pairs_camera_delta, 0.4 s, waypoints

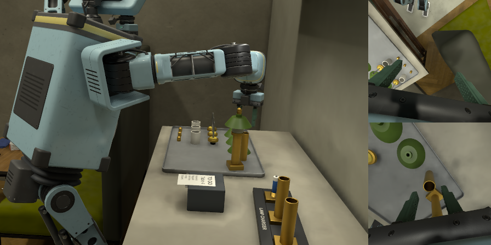R 244 -1 1467, -4 96 28, 88 16 -44, 48. L -252 -312 1646, -4 96 28, -64 -24 73, 110. Base. Camera 1382, 4 -96 -28

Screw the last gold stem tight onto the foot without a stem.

R: position x=+0 y=+9 z=+3 rotation rx=+0.2 ry=+0.0 rz=+0.1 | L: position x=+0 y=+0 z=+0 | base forward=+0 left=+0 turn_left=+0.0
